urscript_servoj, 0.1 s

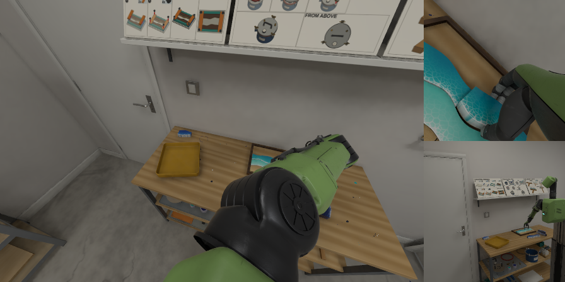R joints -61 62 36 26 119, -37 -746 888, -6 14 -99, 46 -88 -15, 42, tips 15 17 124, 23 75 126, 7 74 126, -11 44 55. Torso joints 836. Base. Head -57 46. Camera 93 -69 1592, 38 -59 -72, -84 -54 0
servoj([-1.0719, 1.0869, 0.6312, 0.4487, 2.0741])
rq_move(143)
set_thumb([0.015, 0.017, 0.124])
set_index([0.023, 0.075, 0.126])
set_middle([0.007, 0.074, 0.126])
set_ring([-0.011, 0.044, 0.055])
set_torso([0.836])
set_base([0.000, 0.000, 0.0000])
set_head([-0.9996, 0.8006])

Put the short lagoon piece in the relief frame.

servoj([-1.0620, 1.0812, 0.6281, 0.4455, 2.0658])
rq_move(183)
set_thumb([0.018, 0.049, 0.115])
set_index([0.022, 0.056, 0.121])
set_middle([0.006, 0.058, 0.121])
set_base([0.000, 0.000, 0.0003])
